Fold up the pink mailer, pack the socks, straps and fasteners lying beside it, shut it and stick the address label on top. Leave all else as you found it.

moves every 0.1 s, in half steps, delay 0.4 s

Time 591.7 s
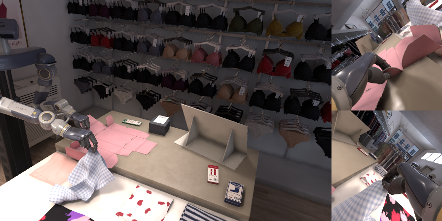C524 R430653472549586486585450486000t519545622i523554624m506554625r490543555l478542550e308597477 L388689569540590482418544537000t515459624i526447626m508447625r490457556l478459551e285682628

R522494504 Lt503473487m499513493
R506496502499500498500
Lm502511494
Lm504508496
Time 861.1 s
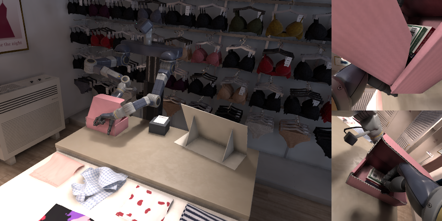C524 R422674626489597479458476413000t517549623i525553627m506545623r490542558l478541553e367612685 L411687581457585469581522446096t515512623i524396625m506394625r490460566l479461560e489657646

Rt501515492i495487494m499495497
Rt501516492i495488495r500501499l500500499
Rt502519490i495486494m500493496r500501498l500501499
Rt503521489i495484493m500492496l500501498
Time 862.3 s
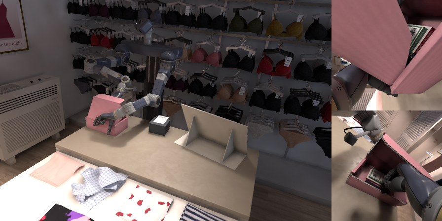C524 R422674626489597479458476413000t515552621i524553626m505542620r490543557l478542551e367612685 L411687581457585469581522446096t515512623i524396625m506394625r490460566l479461560e489657646

Rt501507497i496490496m500501501l501500501
Rt500506497i496491496m500502501r500499501
Rr500500501l501500501
Rt501511495i496488495m500500501
Rt502515492i495486494m500498499
R507494512r499500499l500500499
R516484530t502513493i497486494
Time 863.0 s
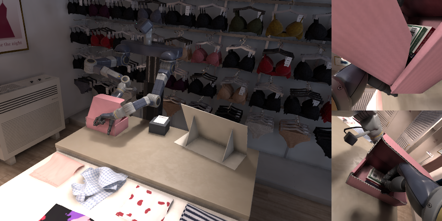C524 R422674626489597479458476413000t516552621i525553626m505542620r490542558l478541553e367612685 L411687581457585469581522446096t515512623i524396625m506394625r490460566l479461560e489657646

R523472542t502510495i498488495m500501501r499500500l501500500
R523460549502500499500t501501499i498493497m500505503r500500502l500500503e506484495
R519440541512500495500t499485503i499506500m501512504r500498507l500499503e498466499
R512420531519500491500t500484503i500507500m501518505r500500504l501498506e491460508 Le499496498
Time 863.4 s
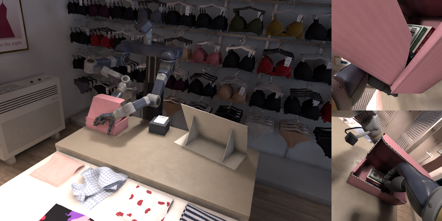C524 R423673628489597479458476413000t515552621i523553626m505541620r490542558l479541553e367612685 L411687581457585469581522446096t515512623i524396625m506394625r490460566l479461560e489657646

R496416505527502487500t499482504i500508500m501519506r500501503l501499504e482464518 Le499496498
R478428477534500485500t498481503i500508500m501519505r500500502l501499503e478470523 L499498502
R462442453537500482500i499506499r500499503l500500501
R456454439535500481500t500490501i499508500m500511501l500500501
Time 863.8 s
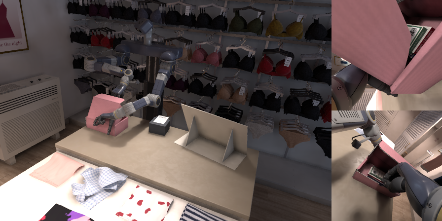C524 R427662637491598484457482411000t516551620i525555626m505543619r490541562l478540555e367608684 L411687581457585469581522446096t515512623i524396625m506394625r490460566l479461560e489658646

R454472432530500484500t500494500i499505500
R456492432524500489500t500487500i500512500m500518500e512502487
R465510443515500492500t500482500i500518500m500524498e515506484
R477524459t500478500i500521500m500526497e509512490
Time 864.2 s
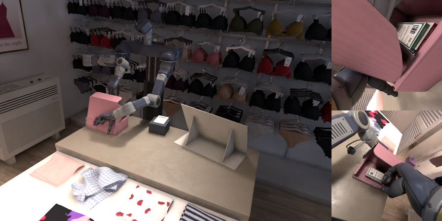C524 R422648632503600509456509411019t515530624i524564625m506563625r490541565l479539559e364602688 L411686581457585469581522446096t515512623i524396625m506394625r490460566l479461560e489658645

R487524479i500515500m500519498e506512494
R494510492i500508500m500503501e503506497
Ri500502500m500495502e500504500
hold
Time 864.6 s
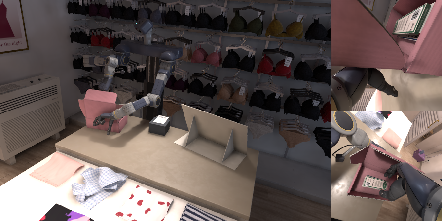C524 R414647618510596525458527413056t515513625i524582626m506587625r490541566l479539560e366602686 L411687581457585470581522446096t515512623i524396625m506394625r490460566l479461560e489657646

R501500502500500500500i500499500
hold
hold
R501498502
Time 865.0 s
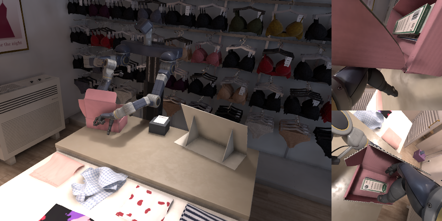C524 R413649616510597524458526413077t515502624i524593626m506594625r490541566l479539560e366603685 L411687581457585469581522446096t515512623i524396625m506394625r490460566l479461560e489658646

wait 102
R504500520t500503500i500498500m500497500 L514496496t500497501i500501500m500503500
R510500536t500504500i500499500m500498500 L527494487t500494501i500504500m500504500
R510500543t500514500i500494500m500493499r500500498l500500498 L532492485t500495501m500505500
R510502543t500505500i500496500m500495500r500499500l501500500 L532492485t500494501i500498499m500502500
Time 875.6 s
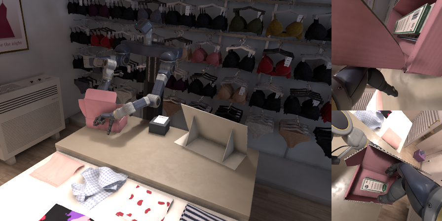C524 R413649616510597524458526413076t515501624i524592626m506592625r490541566l479539560e366603685 L411687581457585469581522446096t515512623i524396625m506394625r490460566l479461560e489658646

R510504543t500504500i500496500m500495500 L534490485t500485502i500501500m500506500r500500498l500500498
R510504543t500503500i500496500m500495501r500500501l500500501 L538486484t500495500i501497498r500500501l501500500
R509504547m500495500e485502516 L546478487i501496498m500505500r500500501l500500501
R509504553t500503500i500496500m500495500e484498518 L552470488t500502499i501498498m500505500r500500501l500500501e510488495
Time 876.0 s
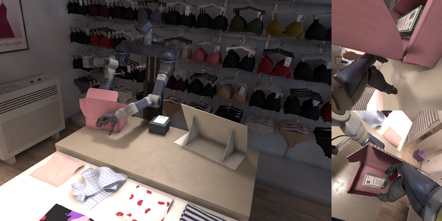C524 R414650623510597524458526413062t515510625i524588626m506587625r490541565l478539559e364604688 L416686578457585469581522446091t515507624i523404627m506398625r490460566l479461560e491658645

R507502561t500503500i500496500m500496500e480500523 L553462491t500497500i500494498m500503500e521494487
R501500567t500504500i500496500m500495500e476502530 L554460493t500488501i500499500m500506500r500500497l500500498
R489496572496502499500i500495500 L555456492t500499500i500501499m500502500r500500499l501500500
R472496573489504495500t500501500i500499500m500499500 L555456492502498501500t500501499i500507499m500503500r500500501
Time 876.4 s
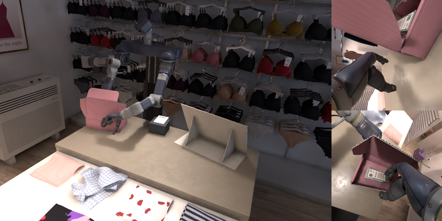C524 R416651633510597524458526413054t515514624i523583626m506581625r490540566l478539560e361605691 L425682574457585469581522446081t515500625i524405627m506404625r490460566l479461560e494656643

R439490563475508486500t500506499i500496499m500497499r500500499l501500499 L557450498505486506500t500499499i500498499m500502500r500500501l500500501
R410486554462514480500t500499500i500499500m500501500r501500500l501500500e437558673 L560450510510472509500t501489500i500499501m500507500r500499498l500500498
R398484548456516478500m500501500r501500500e458572707 L556458523513464512500t500501500i500504500m500501500r500499500l499500500
R395484543454516480500i500501500m500503500r500500501e501588709 L548464527514458515500t500503500m500499500r500500501l500500501
